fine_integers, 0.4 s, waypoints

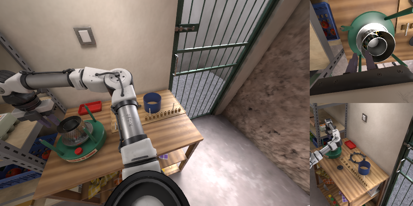R 614 414 214, 1 -1 -100, 24 -97 1, 23. Base. Camera 252 -13 616, 72 -12 -68, -16 -99 0
61445,41394,21384,31111,3803,91,2269,0,0,0

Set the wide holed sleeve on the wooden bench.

61336,41368,17652,31125,3844,96,1469,5,-3,-2
